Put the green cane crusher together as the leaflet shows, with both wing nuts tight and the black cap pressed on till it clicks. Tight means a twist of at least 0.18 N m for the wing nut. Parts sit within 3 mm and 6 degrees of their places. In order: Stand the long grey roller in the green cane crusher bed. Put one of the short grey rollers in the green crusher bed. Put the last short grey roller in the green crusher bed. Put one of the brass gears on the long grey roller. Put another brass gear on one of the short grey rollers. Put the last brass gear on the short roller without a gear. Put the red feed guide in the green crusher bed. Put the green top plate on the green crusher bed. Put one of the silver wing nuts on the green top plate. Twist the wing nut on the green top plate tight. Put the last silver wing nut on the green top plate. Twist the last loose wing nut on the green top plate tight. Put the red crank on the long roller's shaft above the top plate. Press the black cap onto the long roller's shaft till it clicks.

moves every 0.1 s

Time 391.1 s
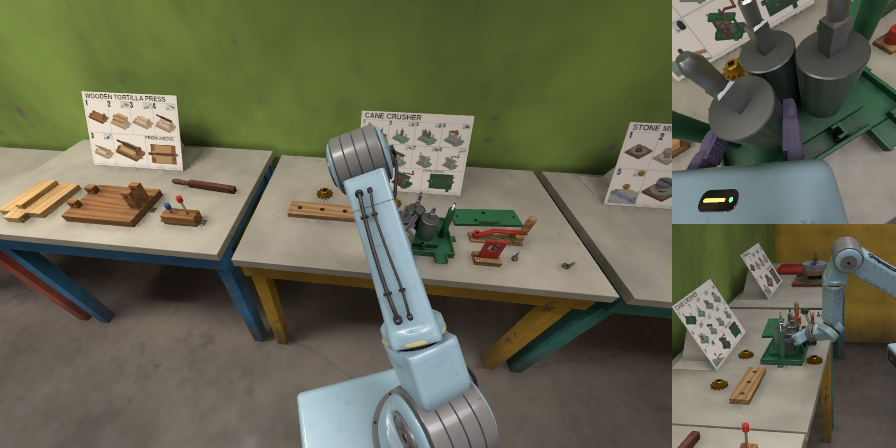C545 R560656403550534580585500447061e509563349

hold
hold
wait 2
R499494494
R498486489500500500497
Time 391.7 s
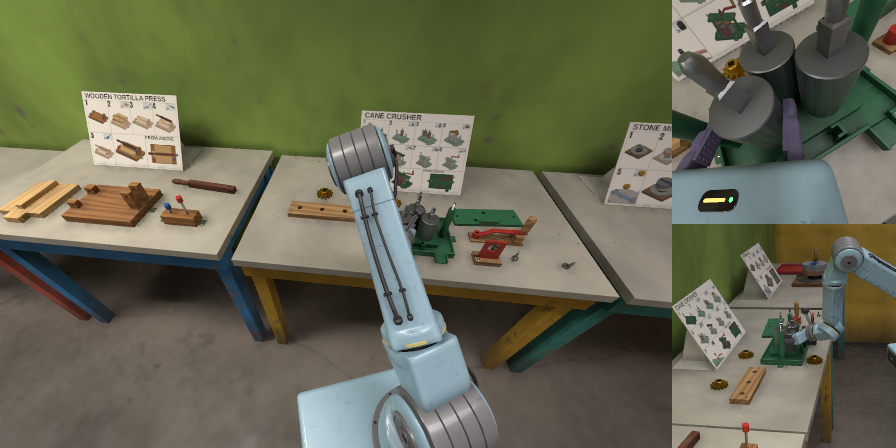C545 R560655402550534580585500447067e509562348

R494474488499501501500
R491464493498501502492
R493459506497501505500
R498461521495501507493e520464467
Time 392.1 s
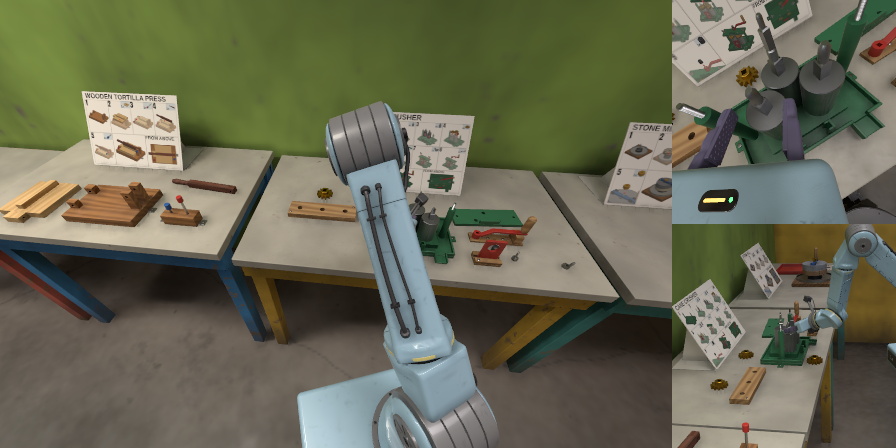C545 R558641400549538578584502446056e510547335

R500469530493501510500e523473476
R500474532492502512500e516483484
R498483529491503514500e501494492
R497494524489503515500e490504501
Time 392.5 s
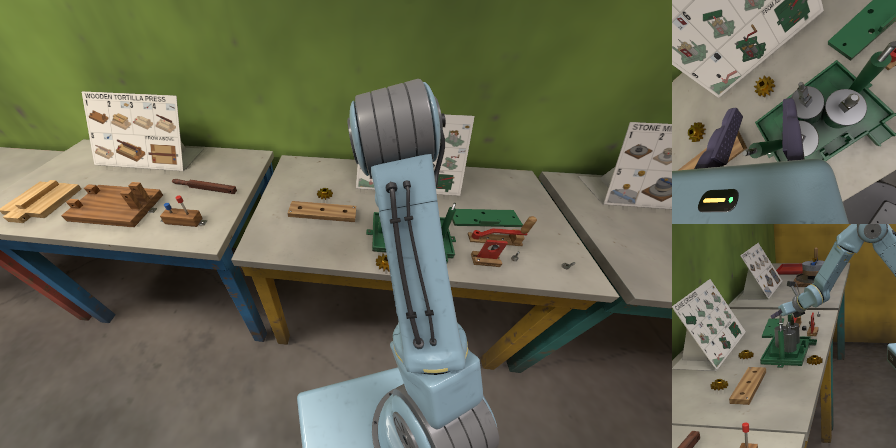C545 R557630413543555571581510443050e515539328

R498500521489503515500
R500503521489507513500
R501503521489511509500e465530521
R497503521489512506500e467535523
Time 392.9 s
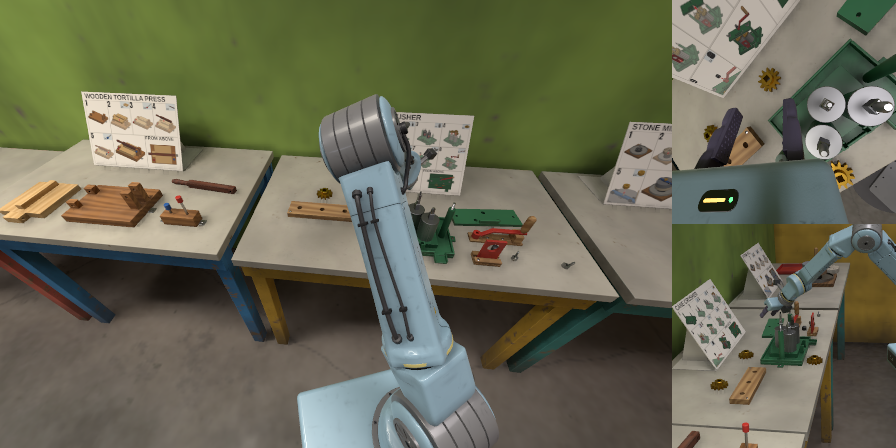C545 R557630423538573557573515433050e506548334

R500509522488514504500e478539528
R499520528488515503500e490546536
R498533530490513502500
R499542526493509501500
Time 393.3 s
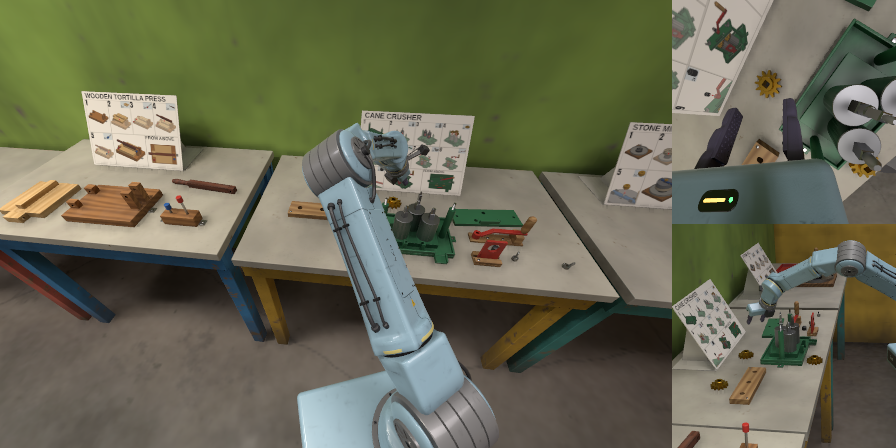C545 R557638434543583535556505418050e500567348

R499544522495506501500
R499539519497505501500
R500529514498503501500
R499519510499502500500
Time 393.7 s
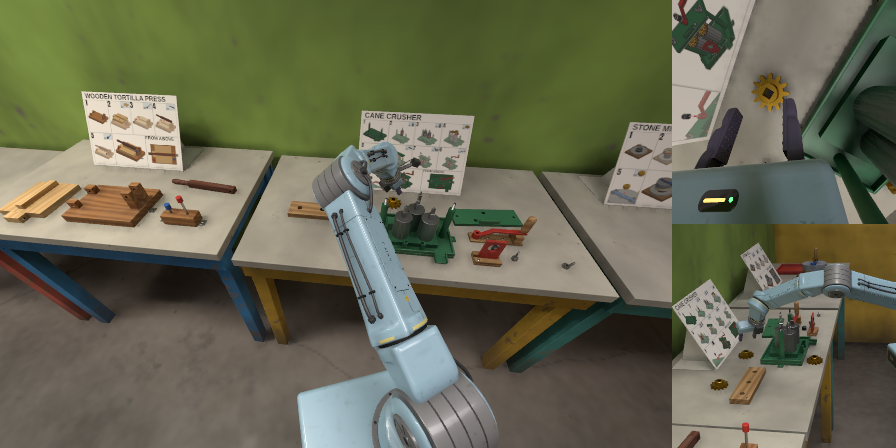C545 R557655443545585526550501413050e503584359

R500509505
R500504502500500500500
hold
R500500500
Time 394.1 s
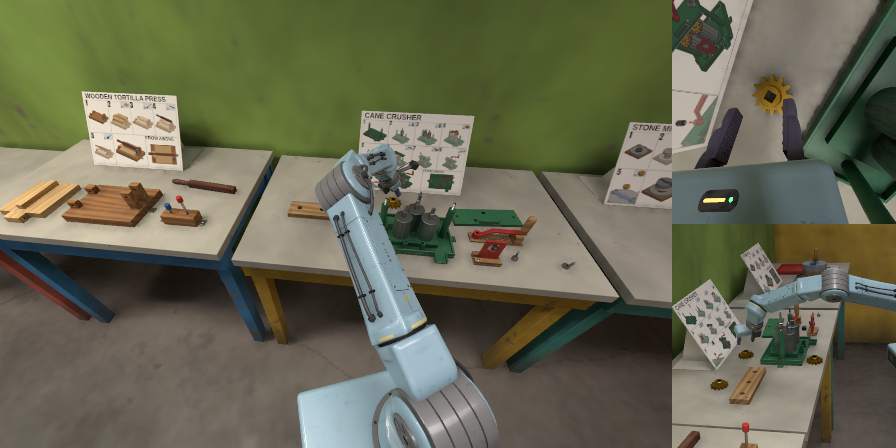C545 R557658444545585526549500413050e504587360

hold
hold
hold
R502506501
R504512503
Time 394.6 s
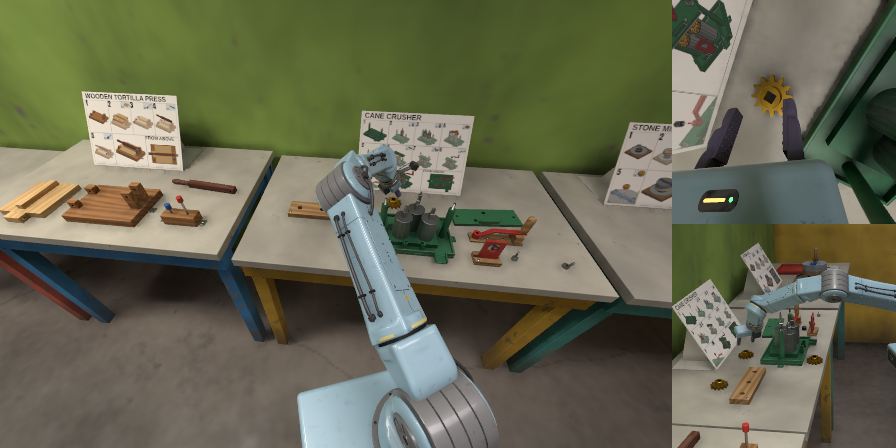C545 R557660445545585526549500413050e504588361

R505519503e503515507
R505521503499501501503e504517506
R503519504499501501503
R502514505500500500490
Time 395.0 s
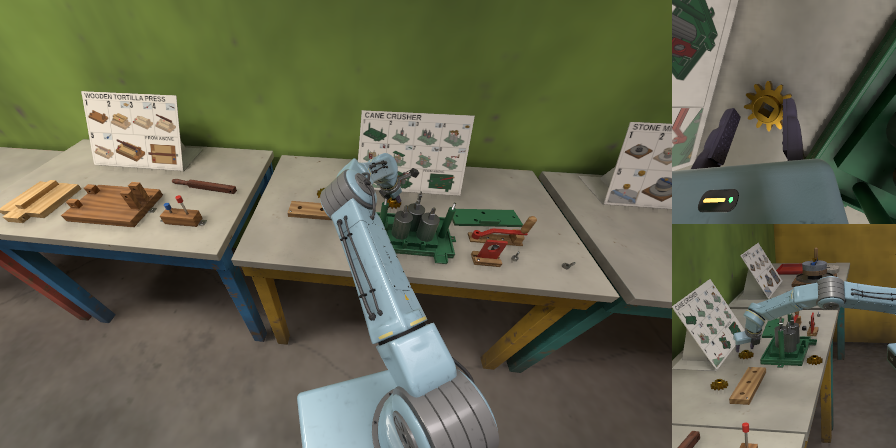C545 R559668446545586524548500412053e506594363

R500509505
R500507505
R500504504
hold
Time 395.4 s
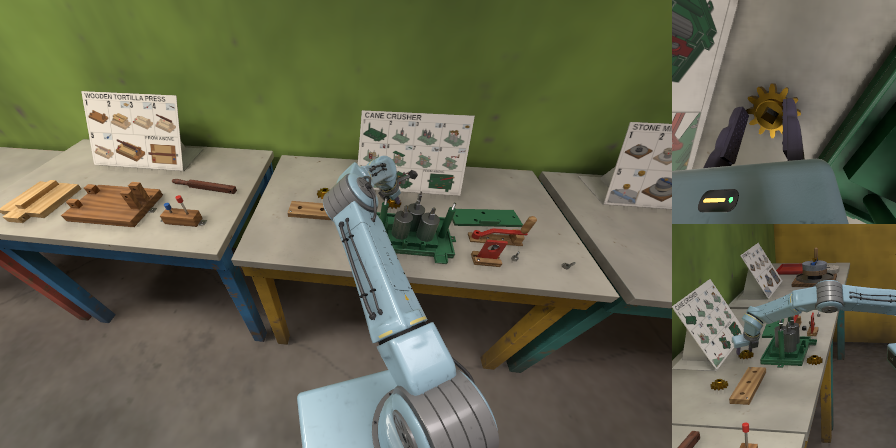C545 R559670448545586525548500412043e507598365

hold
R499500500500500500460
R499500500500500500460
R500500500500500500460
R500500500500500500466
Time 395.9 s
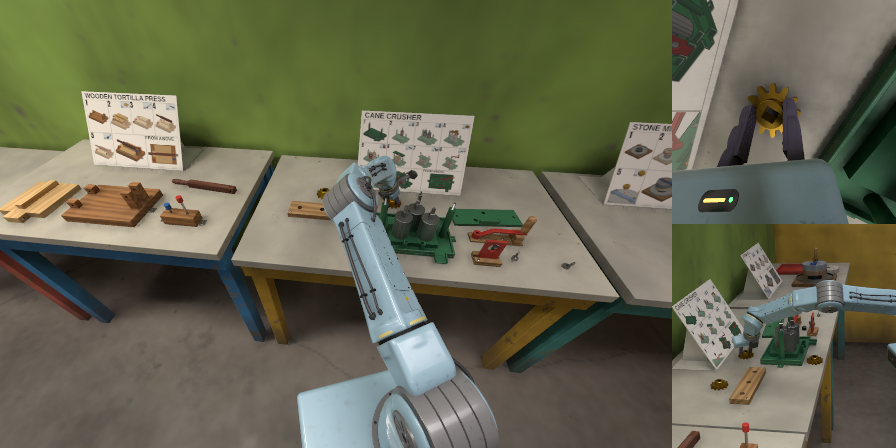C545 R559670448545586525548500412032e507598365

hold
hold
hold
hold
R501490500
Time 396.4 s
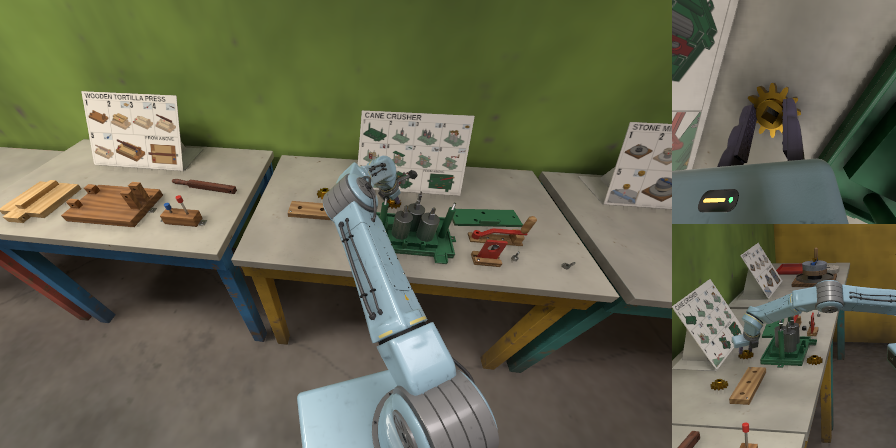C545 R559670448545586525548500412031e507598365

R501480499
R501470496
R500465493
R500460488500499500500e493469487
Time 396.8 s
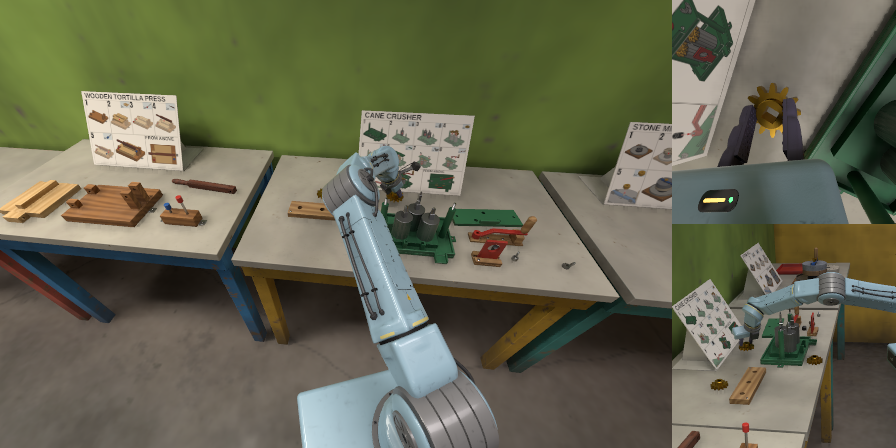C545 R559659446545586525549500413031e507590362

R500456482500498500500e491464483
R501453478e492460479
R503453477500499500500e496459478
R502454477500498500500e497461477
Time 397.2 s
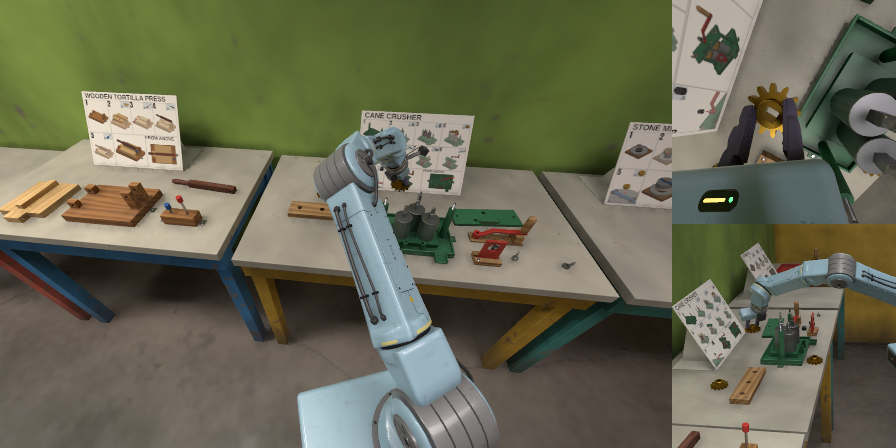C545 R560639438544586526551500414031e503573353

R501456477500498500500
R502460474500497500500e504459471
R505465469500494500500e512453466
R508478462500489500500e523449461
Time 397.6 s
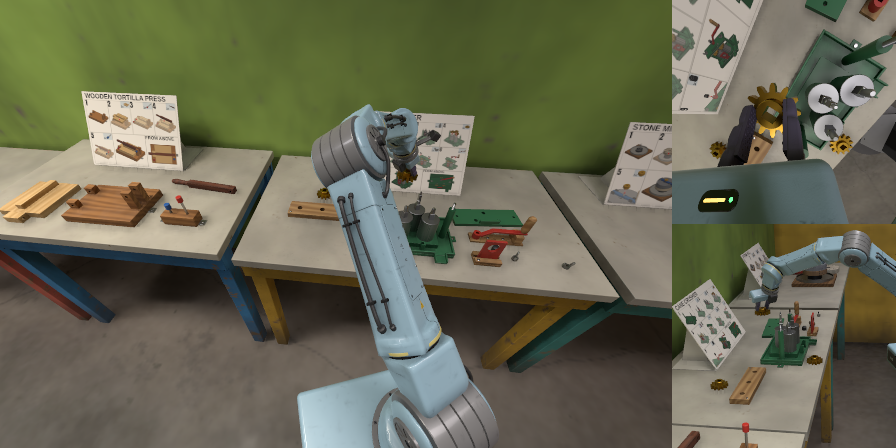C545 R561622426543586529556500417031e505554341

R511491459500484500500e534450459
R515497468500483500500e540462468
R517499481500484501500e539475479
R513504492500490501500e528488492
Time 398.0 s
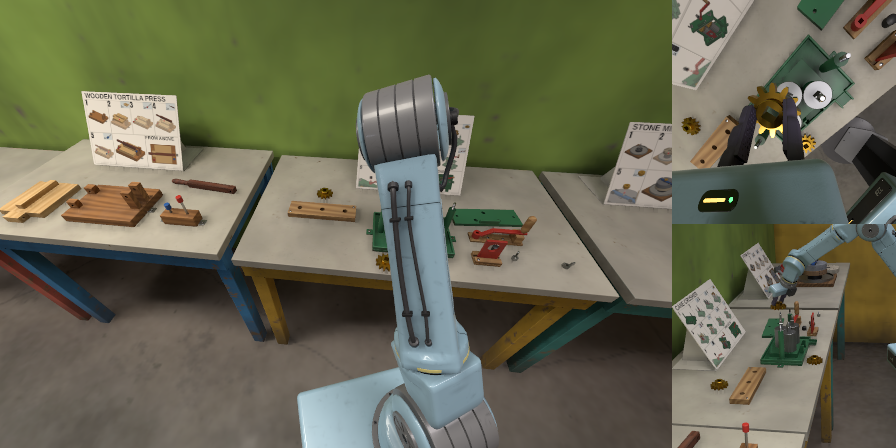C545 R567620412534586538574500433031e521537327

R507507498500496500500e514497500
R501505501e506500502
Re502500501
R500499499
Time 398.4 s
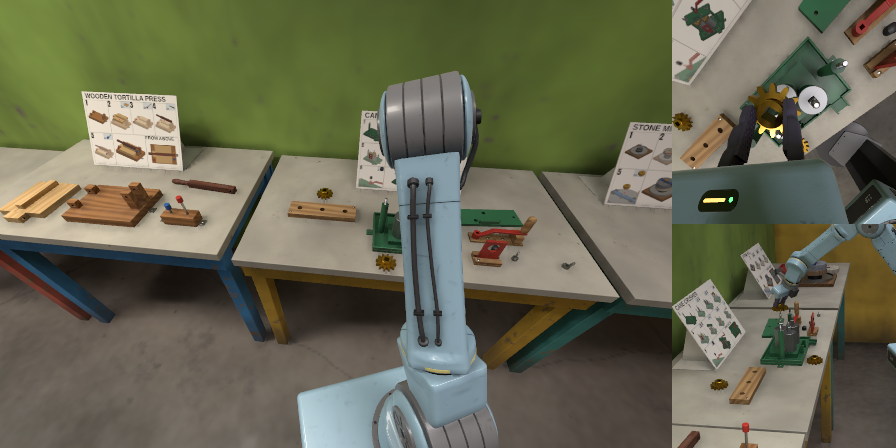C545 R568622412533586539577500436031e524537327

hold
hold
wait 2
R501503501
R502508501
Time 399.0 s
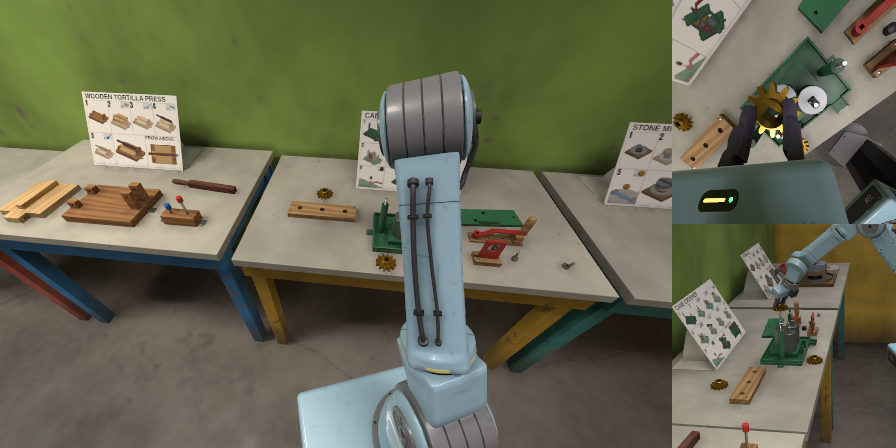C545 R569623412533586539577500436031e525537327

R502513501e506504506
R500516501e508504506
R499518501e506505508
R498519501
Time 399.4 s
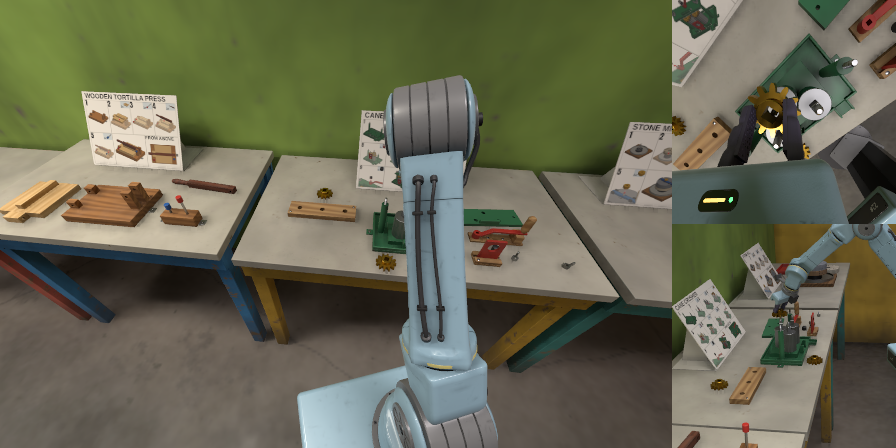C545 R569630412533586539577500436031e527539330

R499515500
R500511499
R500507498
hold
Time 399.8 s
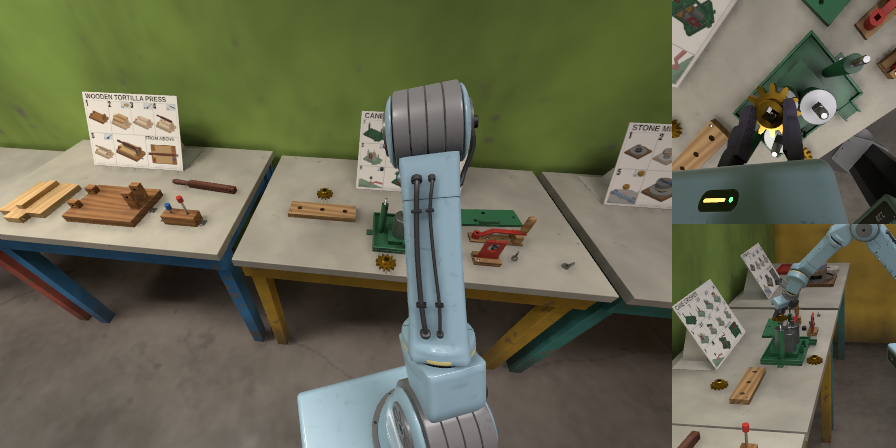C545 R569633413533585540577501436031e527540332

hold
R500508499
R500510498
R500513498
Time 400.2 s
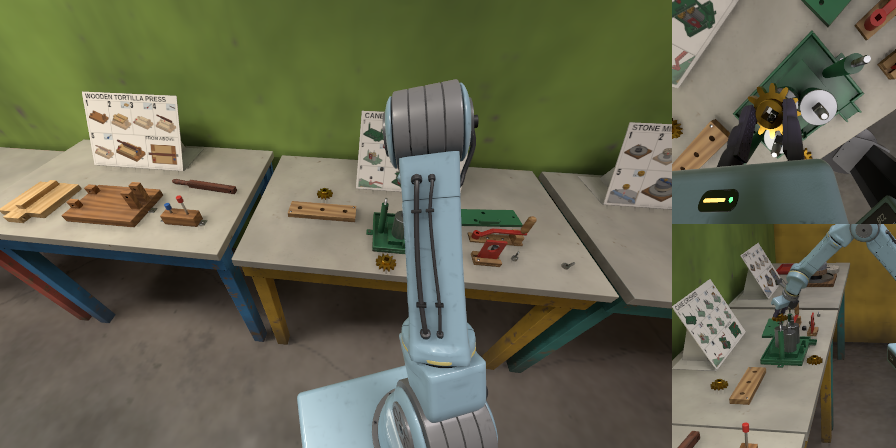C545 R569634413533585541577501436031e527540332

R500515498
R501508501
R500503499
R501504500
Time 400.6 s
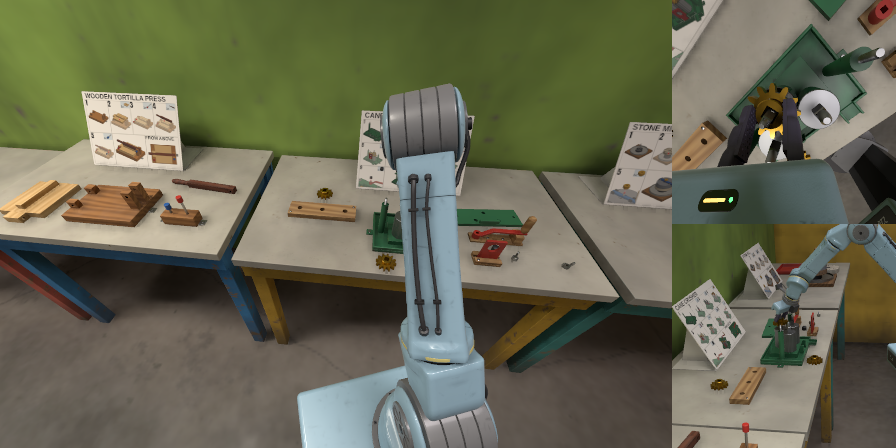C545 R569639412533586539577500436031e527542334

R501505500
R501505500
R501505499
R501505499
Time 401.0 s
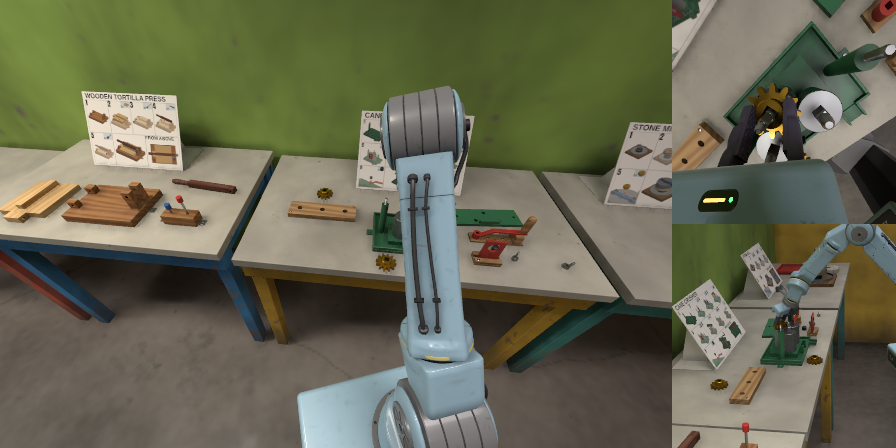C545 R569641412533586539577500436031e527543336

R500505499
R500506500
R501504500
hold
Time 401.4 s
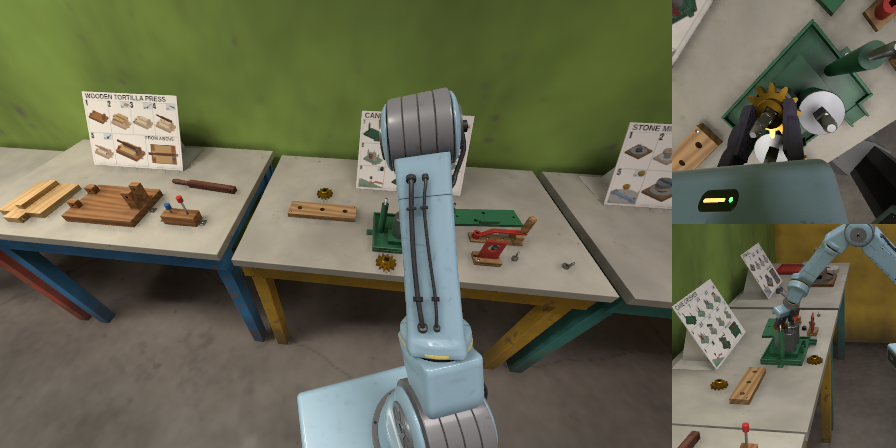C545 R569643412533586540577500436031e527544337

hold
R500499500500500500500
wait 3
R500500500500500500514
R500500500500500500510
